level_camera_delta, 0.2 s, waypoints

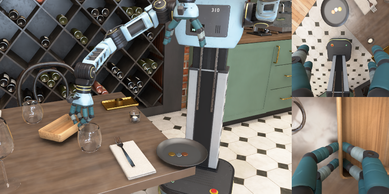R -271 533 1031, -12 98 -18, -88 -2 47, 0, tips 18 -8 130, 19 7 130, -19 7 130, -19 -8 130. L 139 181 988, 0 100 0, -93 0 36, 112, tips 19 66 131, 19 -66 131, -19 -66 131, -19 66 131. Camera 582, 0 37 93, 100 0 0

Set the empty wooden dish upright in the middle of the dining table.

R497519499499500501500t500523487i500460465m500463469r500535475 L500500500500500500500
